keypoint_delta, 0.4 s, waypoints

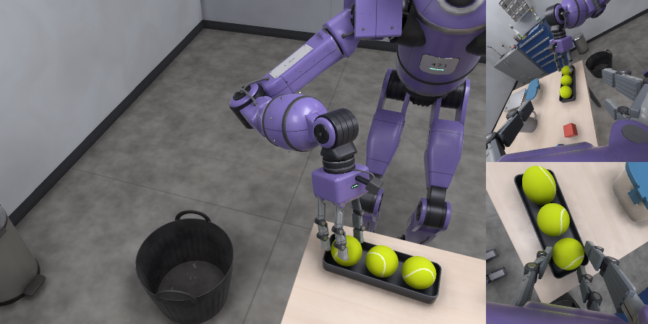R 182 761 574, 11 91 -40, -84 -12 -52, 58. L 503 586 569, -87 49 2, 21 35 91, 128. Camera 1563, -3 67 74, 100 5 0

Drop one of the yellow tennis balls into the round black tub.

R488450518492498494508500504
